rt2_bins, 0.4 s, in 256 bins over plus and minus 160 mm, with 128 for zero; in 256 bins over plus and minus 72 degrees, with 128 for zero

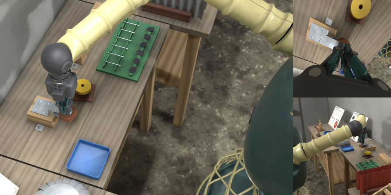R 744 235 110, 0 0 -100, -96 -28 0, 5. Camera 239 833 1277, 21 -52 -83, -91 -42 4

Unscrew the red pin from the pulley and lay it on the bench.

0 128 128 128 128 128 209 255
